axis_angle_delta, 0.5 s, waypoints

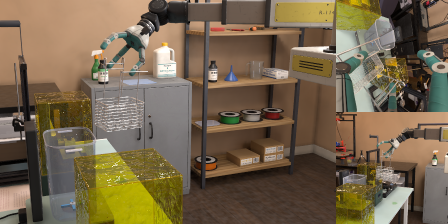R 342 724 499, -28 72 -64, 63 64 44, 112, tips 0 -68 147, 61 35 147, -46 29 146. Camera -942 1037 650, 91 -35 -24, -36 -93 0

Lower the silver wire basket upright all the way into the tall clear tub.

position: 0.0 0.0 5.2; rotation: -0.91 -0.41 0.02 1.1; gripper: 9.7; thumb: 0.0 0.7 0.1; index: 0.0 0.0 0.0; middle: 0.7 -0.7 -0.1
